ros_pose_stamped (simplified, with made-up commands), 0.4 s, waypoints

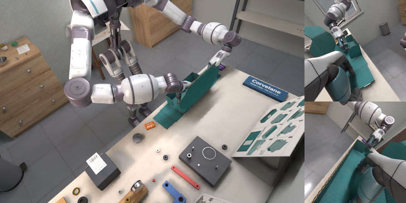R 618 -50 21, 14 1 -99, 3 100 2, 108, tips 17 -6 153, 27 121 155, 6 123 155. L 627 248 14, 0 -13 -99, 3 99 -13, 26, tips 24 -25 135, 25 -88 135, 9 -54 93. Base. Camera 1032 -675 907, -49 41 -77, 73 67 -10
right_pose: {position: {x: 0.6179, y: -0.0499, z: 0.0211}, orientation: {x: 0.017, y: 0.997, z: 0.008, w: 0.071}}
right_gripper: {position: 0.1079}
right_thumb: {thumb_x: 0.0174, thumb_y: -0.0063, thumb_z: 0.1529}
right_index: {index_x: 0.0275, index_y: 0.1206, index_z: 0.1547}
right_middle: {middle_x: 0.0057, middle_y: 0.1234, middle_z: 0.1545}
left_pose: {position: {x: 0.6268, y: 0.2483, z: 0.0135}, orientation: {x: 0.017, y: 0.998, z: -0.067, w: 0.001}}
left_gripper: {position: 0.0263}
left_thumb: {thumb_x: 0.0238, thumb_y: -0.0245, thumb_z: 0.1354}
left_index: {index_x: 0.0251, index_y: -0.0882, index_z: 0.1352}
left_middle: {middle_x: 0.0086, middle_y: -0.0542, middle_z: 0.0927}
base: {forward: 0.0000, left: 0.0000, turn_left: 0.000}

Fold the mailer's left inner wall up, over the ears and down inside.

right_pose: {position: {x: 0.6175, y: -0.0528, z: 0.0019}, orientation: {x: 0.017, y: 0.998, z: -0.001, w: 0.068}}
right_gripper: {position: 0.1097}
right_thumb: {thumb_x: 0.0215, thumb_y: -0.0065, thumb_z: 0.1534}
right_index: {index_x: 0.0301, index_y: 0.1238, index_z: 0.1548}
right_middle: {middle_x: 0.0058, middle_y: 0.1236, middle_z: 0.1545}
left_pose: {position: {x: 0.6281, y: 0.2326, z: 0.0408}, orientation: {x: 0.018, y: 0.997, z: -0.069, w: 0.000}}
left_gripper: {position: 0.0105}
left_thumb: {thumb_x: 0.0237, thumb_y: -0.0318, thumb_z: 0.1323}
left_index: {index_x: 0.0252, index_y: -0.0884, index_z: 0.1347}
left_middle: {middle_x: 0.0086, middle_y: -0.0543, middle_z: 0.0922}
base: {forward: 0.0001, left: 0.0000, turn_left: 0.000}
